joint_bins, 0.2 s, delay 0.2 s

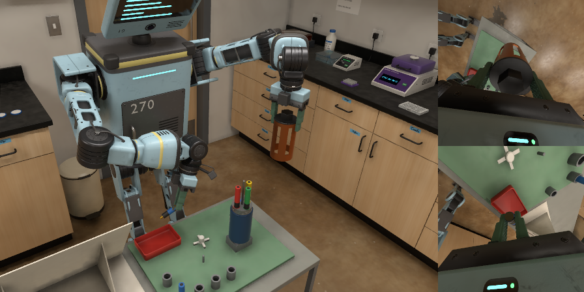R joints 88 15 -101 97 -108 99 15, 406 -92 162, 8 -37 -93, 93 -31 21, 17. L joints 123 29 -106 67 -68 97 144, 542 229 445, 0 1 -100, 96 29 0, 75. Torso joints 519. Base. Camera 1243 -558 978, -68 51 -52, 58 81 3

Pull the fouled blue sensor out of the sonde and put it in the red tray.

125 125 116 120 127 131 102 16 128 128 128 128 128 128 128 143 128 128 128 128
